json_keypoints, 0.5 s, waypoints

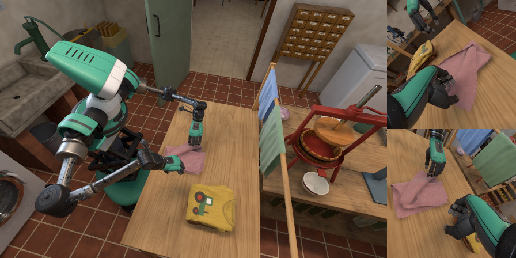R 512 -219 944, 0 -1 -100, 76 65 0, 30, tips 15 24 124, 21 69 125, 4 69 126, -12 70 121, -28 72 109. L 555 37 861, 0 0 -100, -4 100 0, 32, tips 15 -26 125, 22 -73 127, 4 -72 127, -13 -74 123, -29 -75 111. Base. Camera 666 -599 1732, -11 64 -76, 97 22 5
{"right": {"points": [512.1, -218.8, 1064.3, 493.3, -235.6, 944.3, 531.5, -203.4, 944.2], "thumb": [14.9, 24.1, 124.3], "index": [21.0, 68.9, 125.1], "middle": [4.0, 69.3, 125.7], "ring": [-12.5, 69.8, 121.5], "little": [-27.5, 71.7, 109.3]}, "left": {"points": [555.5, 37.0, 980.7, 553.8, 63.3, 860.8, 556.0, 11.5, 860.6], "thumb": [15.4, -25.9, 125.1], "index": [22.0, -73.5, 127.3], "middle": [3.8, -72.1, 127.0], "ring": [-13.3, -74.0, 122.9], "little": [-28.9, -74.9, 110.7]}, "base": [0.0, 0.0, 0.000]}

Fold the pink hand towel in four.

{"right": {"points": [512.1, -218.8, 1064.2, 493.1, -235.7, 944.3, 531.6, -203.3, 944.2], "thumb": [15.0, 23.6, 124.6], "index": [21.0, 68.8, 125.2], "middle": [4.1, 69.2, 125.7], "ring": [-12.5, 69.9, 121.4], "little": [-27.6, 72.2, 109.5]}, "left": {"points": [547.8, 50.8, 958.7, 553.2, 86.2, 838.0, 542.8, 11.2, 839.4], "thumb": [15.3, -11.0, 124.0], "index": [20.9, -81.8, 125.4], "middle": [3.7, -82.1, 125.7], "ring": [-12.7, -83.1, 121.4], "little": [-27.6, -85.3, 109.3]}, "base": [-0.1, -0.1, 0.000]}
